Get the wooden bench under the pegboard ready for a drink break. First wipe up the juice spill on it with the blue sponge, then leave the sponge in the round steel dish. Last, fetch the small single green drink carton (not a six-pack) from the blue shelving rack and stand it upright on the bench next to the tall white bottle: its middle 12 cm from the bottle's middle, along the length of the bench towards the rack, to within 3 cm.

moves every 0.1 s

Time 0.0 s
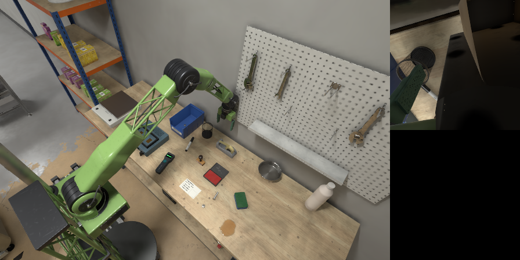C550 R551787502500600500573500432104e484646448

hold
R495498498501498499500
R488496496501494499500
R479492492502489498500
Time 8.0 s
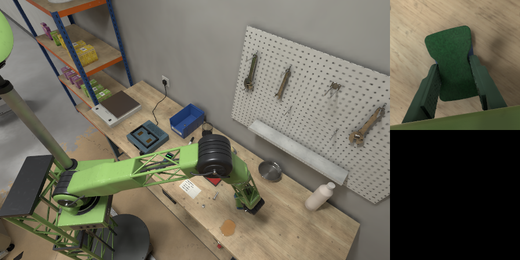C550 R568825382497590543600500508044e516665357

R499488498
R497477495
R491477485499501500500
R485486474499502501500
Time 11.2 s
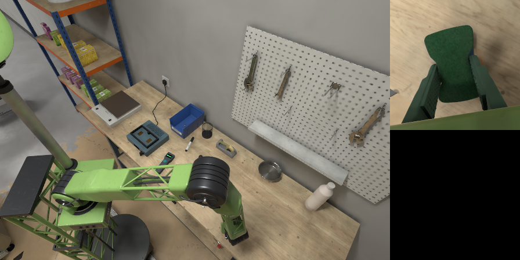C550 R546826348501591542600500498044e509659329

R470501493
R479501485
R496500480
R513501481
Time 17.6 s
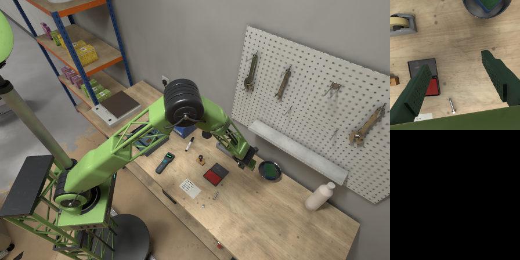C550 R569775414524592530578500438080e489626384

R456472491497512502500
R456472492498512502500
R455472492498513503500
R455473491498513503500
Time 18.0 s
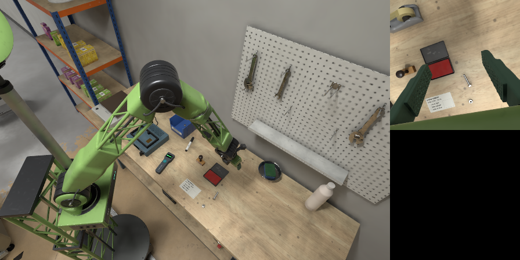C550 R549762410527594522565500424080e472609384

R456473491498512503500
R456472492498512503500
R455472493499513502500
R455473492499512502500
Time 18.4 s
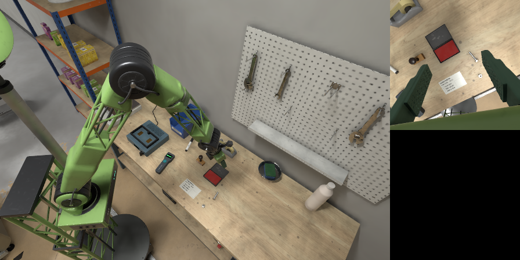C550 R529750407528595515549500413080e454594383

R457473492499512503500
R458473493499512503500
R457473493499512502500
R456472492499512502500
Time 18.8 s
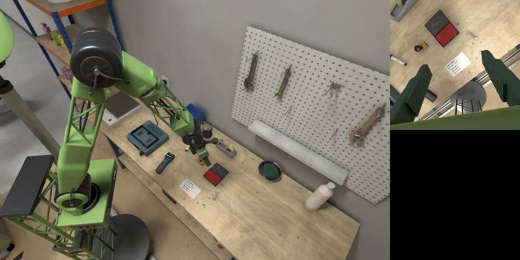C550 R510738403527596509532500405080e433582381

R456472493499512502500
R460474494499511502500
R468479495499509502500
R479487496500506501500
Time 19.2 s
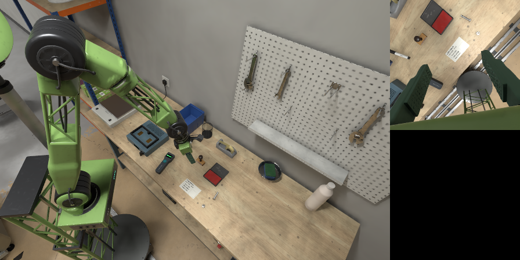C550 R494727400527596504517500401080e413574378

R491494499
hold
hold
hold
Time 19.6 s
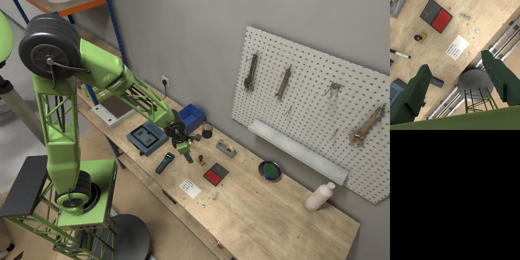C550 R492727400526596504516500401080e410572378

B500500501
B498502505
B496505510
B494507515
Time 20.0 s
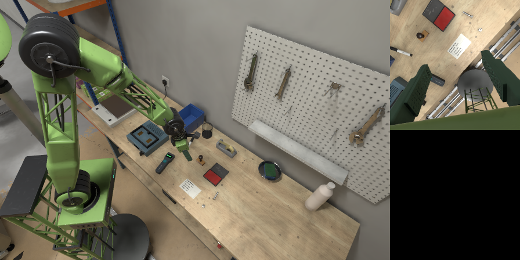C550 R490727405526596505518500402080e409572380

B491510520
B489513525
B487516530
B485519535
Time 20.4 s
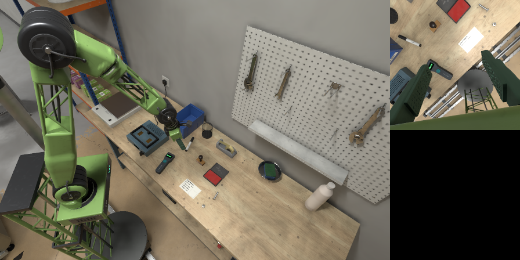C550 R482727420526596507525500403080e402572390

B483522540
B481526544
B480530548
B480534552
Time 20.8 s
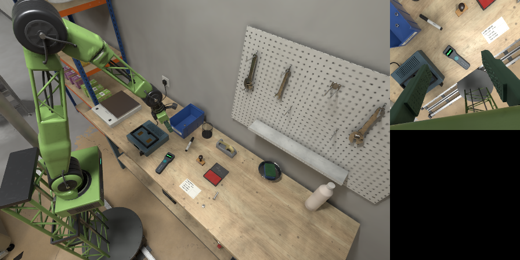C550 R460726453524596510540500408080e388572408

B479538556
B478542559
B478547562
B480552565
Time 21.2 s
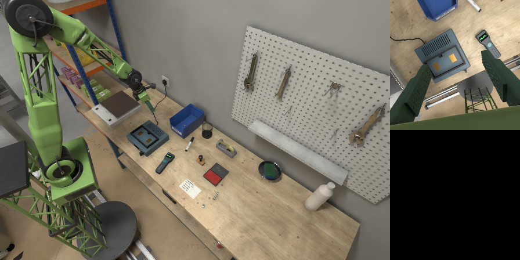C550 R428726491522596515556500417080e366572433

B482556568
B483559570
B485562572
B489565573
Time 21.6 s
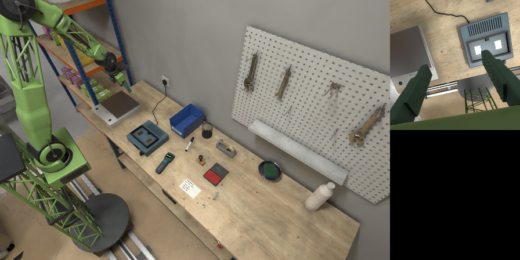C550 R383726534518596519573500432080e335572462

B493567574
B496568575
B501569575
B505569575
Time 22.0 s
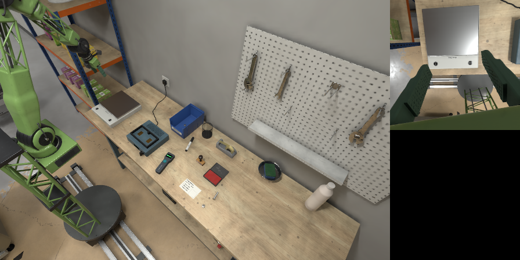C550 R329726574514596523587500450080e300572492

B508568574
B512566574
B515563573
B518560571
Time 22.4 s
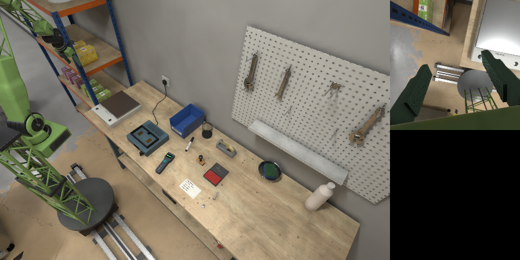C550 R274727605508596525596500471080e263572518

B521556569
B523552567
B524548564
B525543561
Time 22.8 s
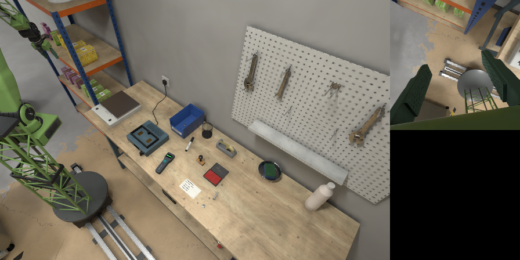C550 R224727625503596526600500492080e230572537

B525539558
B524535554
B523530551
B522526547
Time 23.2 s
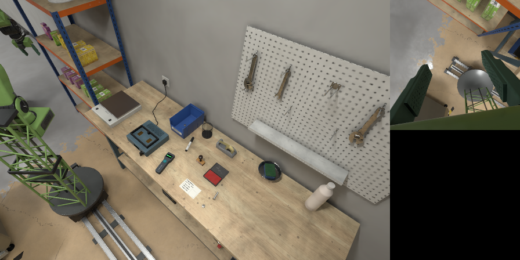C550 R185727635498596526600500508080e204572550

B520522542
B518519538
B516516533
B514512528
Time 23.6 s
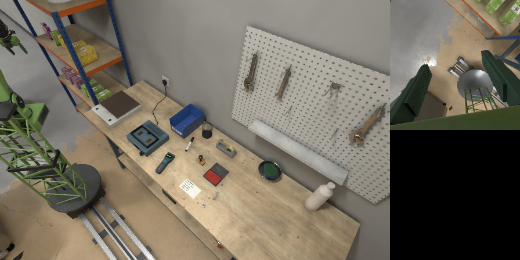C550 R160727638495596526598500520080e187572556

B512509524
R501500500 B509508519
B506506513
B504503507
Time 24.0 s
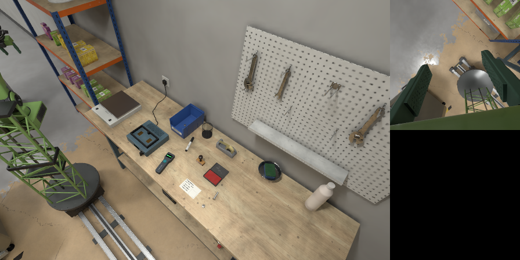C550 R148727639494596526597500525080e179572559

hold
hold
hold
hold
